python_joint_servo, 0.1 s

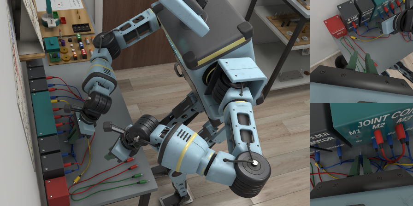R joints 96 -4 -85 73 37 -82 78, 583 92 39, 51 1 -86, 0 -100 -1, 11. L joints 123 75 -95 125 85 -60 9, 482 284 175, 37 -32 -87, -67 -75 -1, 23. Torso joints 386. Base. Camera 668 898 1110, -32 -62 -72, -94 33 13
right.servo_j([1.680, -0.067, -1.491, 1.270, 0.645, -1.425, 1.368])
right.gripper.move(0.011)
left.servo_j([2.152, 1.308, -1.666, 2.179, 1.488, -1.042, 0.163])
left.gripper.move(0.023)
torso.move(0.386)
base.move(0.000, 0.000, 0.000)

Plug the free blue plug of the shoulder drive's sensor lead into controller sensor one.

right.servo_j([1.683, -0.063, -1.487, 1.258, 0.640, -1.417, 1.364])
right.gripper.move(0.000)
